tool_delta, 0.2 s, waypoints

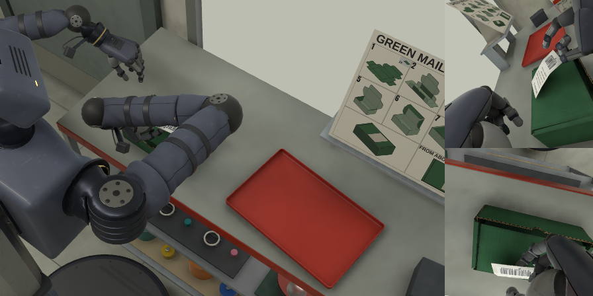R -149 1225 911, 84 24 49, -27 96 -1, 13, tips 16 33 122, 16 78 126, 6 44 72, -10 40 64, -21 39 57. L -246 1229 1074, 22 97 -8, -92 24 32, 19, tips 15 -22 124, 15 -69 125, 6 -43 74, -10 -41 66, -21 -39 59. Base. Camera 1370, 0 83 56, 100 -1 0

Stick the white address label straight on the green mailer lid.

R475512483500500500487t500511498i500489498m500500497r500500497l501500497 L500501500500500500495t500497500i500503500m500500500r500500500l500500500 B500500500
